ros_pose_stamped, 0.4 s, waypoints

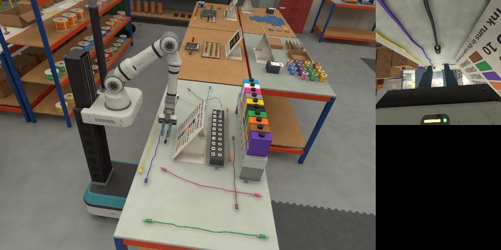R 389 -128 61, 1 -82 -58, 100 1 0, 27. Base. Camera 599 -1275 1066, -5 78 -62, 99 12 7
pose: {position: {x: 0.3894, y: -0.1278, z: 0.0607}, orientation: {x: 0.626, y: 0.631, z: -0.324, w: 0.325}}
gripper: {position: 0.0271}
base: {forward: 0.0000, left: 0.0000, turn_left: 0.000}

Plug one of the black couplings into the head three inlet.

pose: {position: {x: 0.3917, y: -0.1285, z: 0.0142}, orientation: {x: 0.621, y: 0.633, z: -0.324, w: 0.330}}
base: {forward: 0.0001, left: 0.0000, turn_left: 0.000}
